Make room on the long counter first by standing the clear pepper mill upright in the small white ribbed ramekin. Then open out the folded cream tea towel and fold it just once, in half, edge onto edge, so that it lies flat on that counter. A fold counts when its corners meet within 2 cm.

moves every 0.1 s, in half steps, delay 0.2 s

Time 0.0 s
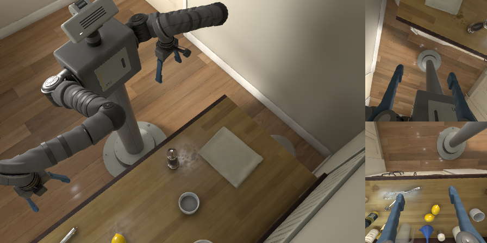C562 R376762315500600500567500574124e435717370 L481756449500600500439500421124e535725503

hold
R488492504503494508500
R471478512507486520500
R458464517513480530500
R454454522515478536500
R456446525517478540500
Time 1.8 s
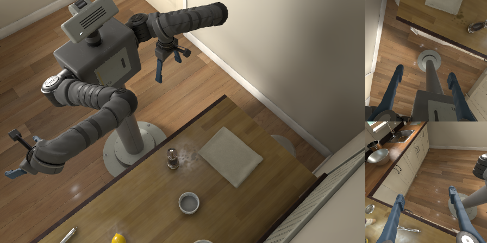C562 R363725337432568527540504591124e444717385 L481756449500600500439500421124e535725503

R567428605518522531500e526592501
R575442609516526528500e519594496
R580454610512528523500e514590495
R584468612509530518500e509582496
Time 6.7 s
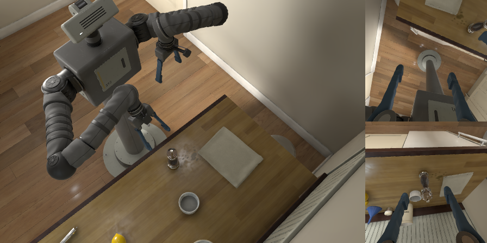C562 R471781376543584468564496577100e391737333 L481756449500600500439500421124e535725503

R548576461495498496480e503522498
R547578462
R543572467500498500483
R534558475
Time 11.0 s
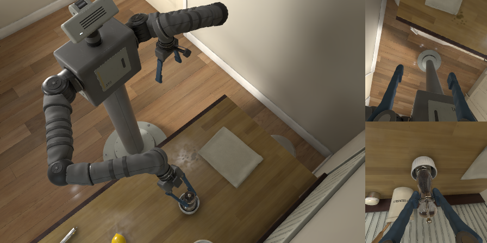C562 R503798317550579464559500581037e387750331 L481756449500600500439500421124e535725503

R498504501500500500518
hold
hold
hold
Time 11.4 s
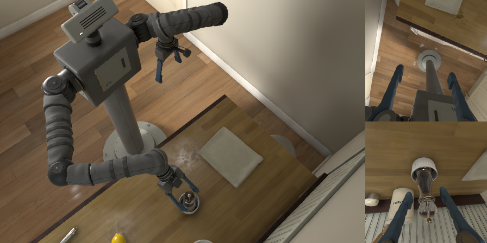C562 R503799317550579464559500581077e387750331 L481756449500600500439500421124e535725503

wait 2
R494458505501500502504e497484500 L541516501500486500491
R487414510501500502509 L584532502500474500482
R486380518500500500500 L618544504500464500500
R488378524500500500510 L626548505500460500473
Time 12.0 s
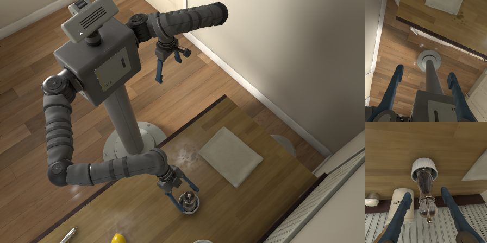C562 R502798317550579464559500581084e387750331 L482757449500600500440500420124e535725504

R496394535501502502500 L626548505499460498500
R509412548502502503496 L624548504500460497489
R526434568505502506500 L620546507500462497500
R539454581507504510492 L616544505500464497489
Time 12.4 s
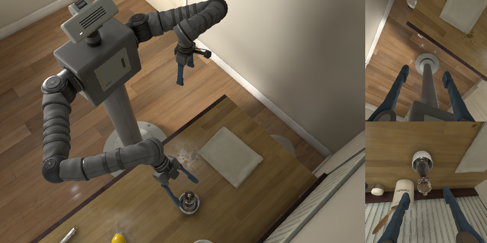C562 R500779320550579464559499581094e386740331 L502764449499600500459500409097e537731519

R552478596508506511500 L614542504499464498500
R562498606508506511494e598474544 L608540504499464498493
R565518609508506511500e603488547 L602538503499466498500
R566532608508504511495e601500551 L597538502500466497497
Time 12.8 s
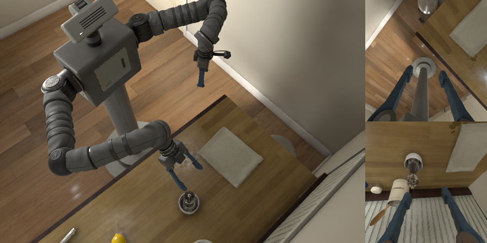C562 R506770333546582466561499579086e396731336 L522772450499600501479500402075e536735527

R565544606507504510500 L592536503500468497500
R564554605507504510494 L588534504500468497497
R563564603509506508500 L585532503500470497500e503522500
R561570601509506508495 L582530503499470498496
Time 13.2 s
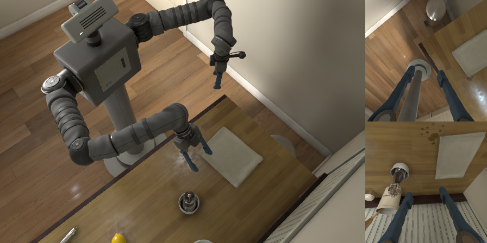C562 R517774351539586468563500577075e413730344 L538778451499600500499500400065e536739530

R561572601509504508500 L581530501499468498500
R560572600506504508494 L580530503499468498497
R560572600508504507500e581542581 L580530503500468497500
R560572600508504507495e579546588 L580530503500470497497
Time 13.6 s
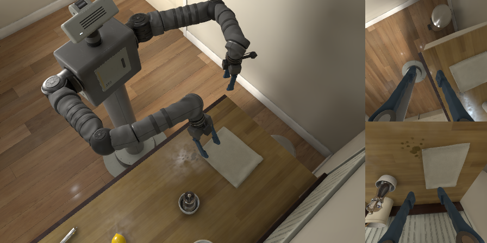C562 R527785368533590471566500575064e429734355 L552783451499600500517501401058e537742529

R560572600509504508500e575548596 L578530501500470497500
R560572600509504508495 L578530501499470498496
R561572601507504510500 L580530503499470498500
R557570595506504508500 L575528503500470497500
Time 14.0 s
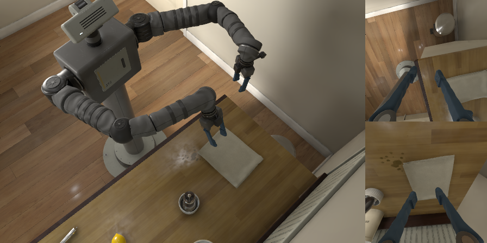C562 R538797385527593475568500573053e442740370 L566788451499600501535501406052e537744527

R540548570 L554520502500480497500
R521526537503502500500 L528512501
hold
hold
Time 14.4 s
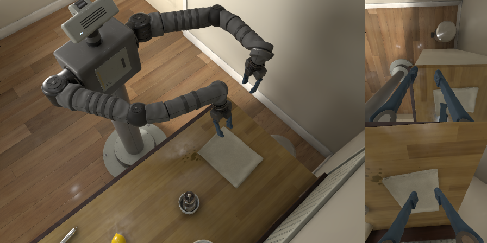C562 R547809401521595478570501572048e453747390 L578793452499600500550501413048e538746523

hold
hold
R500530500
R500560503
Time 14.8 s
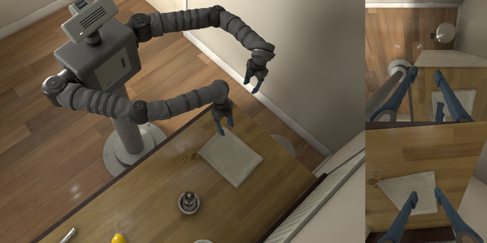C562 R548810403522595478570500571048e454748392 L579794452500600500551500414048e538746522

R500576503
R500570503
R498554501
R498540501
